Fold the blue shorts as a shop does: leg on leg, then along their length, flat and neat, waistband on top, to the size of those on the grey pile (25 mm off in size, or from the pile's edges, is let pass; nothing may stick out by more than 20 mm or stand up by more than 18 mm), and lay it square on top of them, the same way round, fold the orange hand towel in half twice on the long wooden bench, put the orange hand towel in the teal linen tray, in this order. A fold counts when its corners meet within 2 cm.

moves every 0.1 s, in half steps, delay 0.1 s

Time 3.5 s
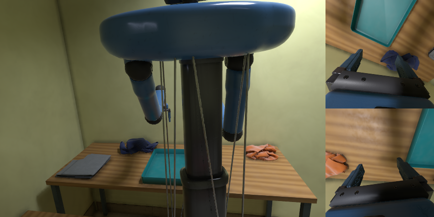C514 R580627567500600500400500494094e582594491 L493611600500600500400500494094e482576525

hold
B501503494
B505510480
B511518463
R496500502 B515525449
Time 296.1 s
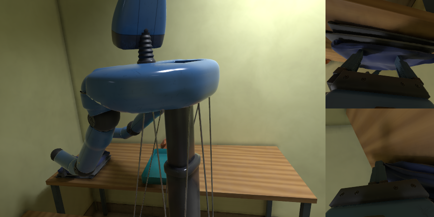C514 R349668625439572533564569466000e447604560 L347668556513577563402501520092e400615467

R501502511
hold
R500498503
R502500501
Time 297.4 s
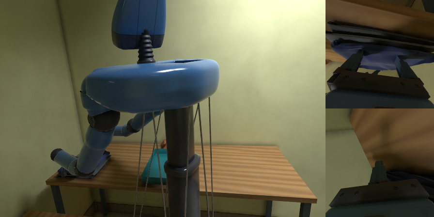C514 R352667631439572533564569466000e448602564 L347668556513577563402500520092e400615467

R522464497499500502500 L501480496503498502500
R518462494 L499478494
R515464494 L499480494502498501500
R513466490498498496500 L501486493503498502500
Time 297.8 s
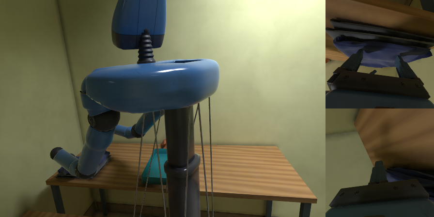C514 R358660631439572533563569466000e454610560 L346664554510576564402498518092e401617465

R511468483496494492500 L500488490
R507470478496492492500 L501488488502498501500
R509474472498492493500 L501490488
R509476466498494493500 L501494488
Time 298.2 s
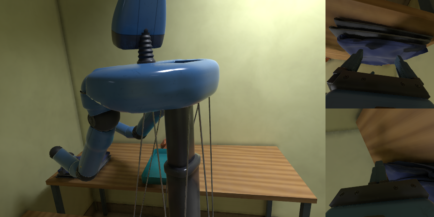C514 R360653628441575529567566467000e456612559 L346661552508575566401496517092e403619463

R507476465496494492500 L501494488500500503500
R506478464497494495500 L503496487
R506482464497494495500 L504496485502498501500
R504486465497494495500 L503496487
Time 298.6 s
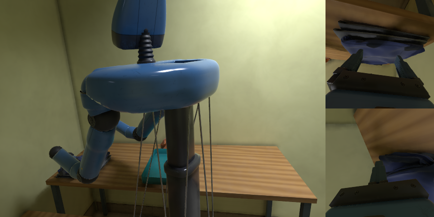C514 R362647620443578525572562469000e457614556 L347660550507575566401495516092e405621461

R503486470498496496500 L503498490
R502490478498498496500 L502500494
R501494488 L501500496
R501498496
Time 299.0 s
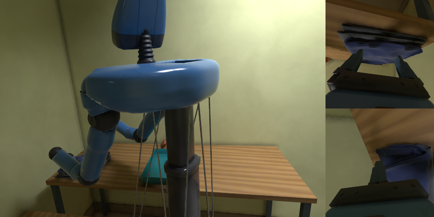C514 R363645614445581522575559470000e457615554 L347660547506574567401495515092e406622459

R501500498500498500500
L500498500
R500500500
R498500499500500500540
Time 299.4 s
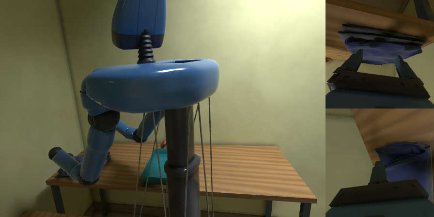C514 R363645613445581521576559471000e457615554 L347659547506574567401495515092e406622459

R499500494501500498540
R499500489502498494540
R496502476505496487540
R494502465509494482535
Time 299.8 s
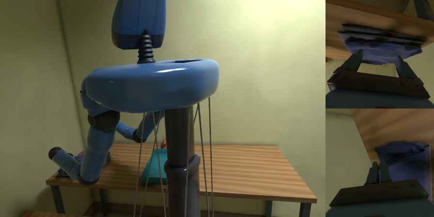C514 R362645611448583522578556472017e457615553 L347659547506574566401495515092e406622459

R492504458512492479500
R492506455514490476500
R493510457514488473500
R497514462512490471500
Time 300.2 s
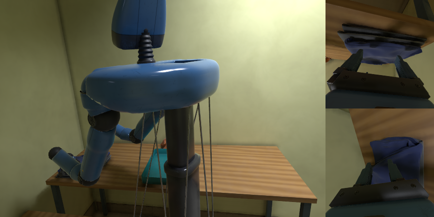C514 R361646602461588527588544483045e452614549 L347659547506574567401495515092e406622459

R498514468514490473500
R499514472514490473500
R500516477514490473500
R499516482514490473500
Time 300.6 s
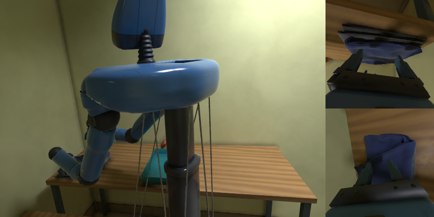C514 R360649596476591533596528492045e446611545 L347659547506574566401495515092e406622459

R500518487514490473500
R502522494513490474500
R502532497508494483500
R501542498
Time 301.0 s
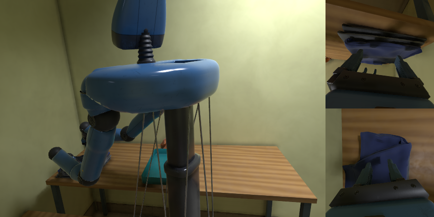C514 R360655593493591542600506502045e440606542 L347659547506574567401495515092e406622459

R501546498501498498500
R501540498
R500528500
R500518500
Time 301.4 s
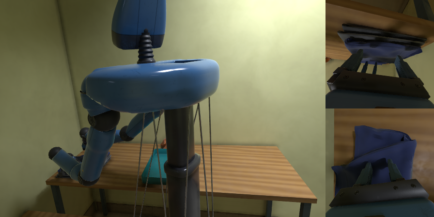C514 R360663593494590542600505503045e439606542 L347659547506574566401495515092e406622459

R500508500
hold
hold
R500500503
R501500506
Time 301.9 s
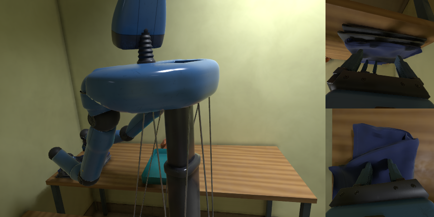C514 R360666593494590542600505503045e439605542 L347659547506574567401495515092e406622459

R500500510
R500500513
R499500517
R498500519
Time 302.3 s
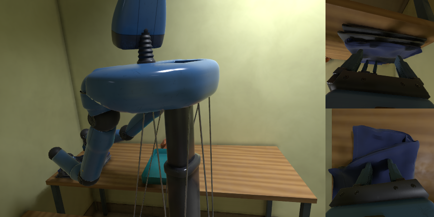C514 R360666595494590542600505503045e439605543 L347659547506574567401495515092e406622459

R500500520
R501500521
R500498520
R501498518
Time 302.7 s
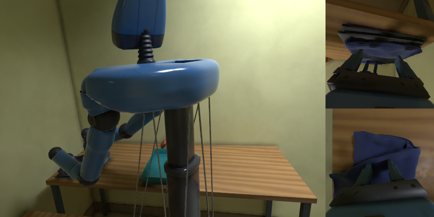C514 R360666599494590542600505503045e437602545 L347659547506574567401495515092e406622459

R501500518
R500500520
R500498520
R500500520503500500500
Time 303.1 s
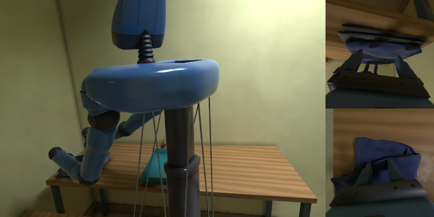C514 R360666603494590542600505503045e436600548 L347659547506574567401495515092e406622459

R500500520
R501498521503500500500
R502500520
R500502516502500501500
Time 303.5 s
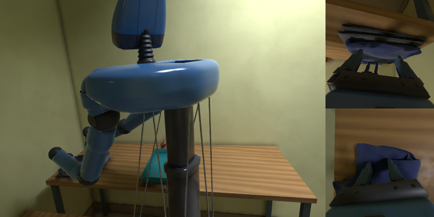C514 R360666607494590544600505503045e435596550 L347659547506574567401495515092e406622459

R501500511
R501500506503500500500
R500500503
R500500500
